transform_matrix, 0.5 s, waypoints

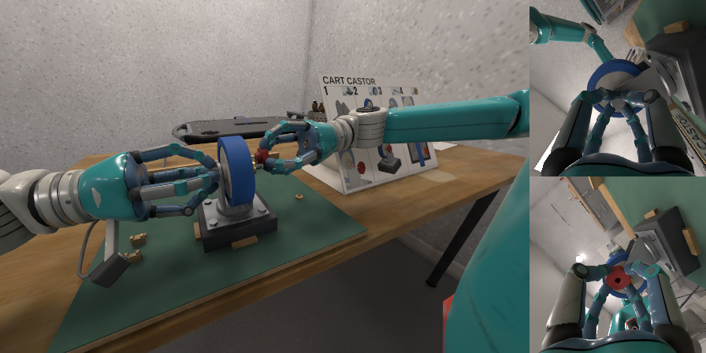R 366 -260 125, 38 91 -17, -92 35 -17, 29, tips 0 -20 122, 21 0 123, 0 22 122, -21 0 123. L 364 -148 122, -30 -95 1, -19 5 -98, 16, tips 0 15 123, 14 0 123, 0 -14 123, -15 0 123. Base. Head -41 26. Camera 147 -61 226, 68 -60 -43, -66 -75 0
right matrix: 0.097 -0.921 0.378 0.366 -0.219 0.351 0.910 -0.260 -0.971 -0.172 -0.167 0.125; gripper: 0.029; thumb: 0.000 -0.020 0.122; index: 0.021 0.000 0.123; middle: 0.000 0.022 0.122; ring: -0.021 0.000 0.123
left matrix: -0.935 -0.188 -0.302 0.364 0.297 0.053 -0.953 -0.148 0.195 -0.981 0.007 0.122; gripper: 0.016; thumb: 0.000 0.015 0.123; index: 0.014 0.000 0.123; middle: 0.000 -0.014 0.123; ring: -0.015 0.000 0.123
base: 0.000 0.000 0.000
head: -0.721 0.449

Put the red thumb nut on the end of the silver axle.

right matrix: 0.242 -0.922 0.303 0.332 -0.077 0.293 0.953 -0.254 -0.967 -0.254 0.000 0.123; gripper: 0.014; thumb: 0.000 -0.005 0.115; index: -0.004 0.001 0.109; middle: 0.000 -0.001 0.110; ring: 0.003 0.001 0.110
left matrix: -0.935 -0.188 -0.302 0.364 0.297 0.052 -0.953 -0.148 0.195 -0.981 0.007 0.122; gripper: 0.001; thumb: 0.001 0.002 0.116; index: 0.001 -0.001 0.116; middle: 0.006 0.004 0.113; ring: -0.001 -0.001 0.115
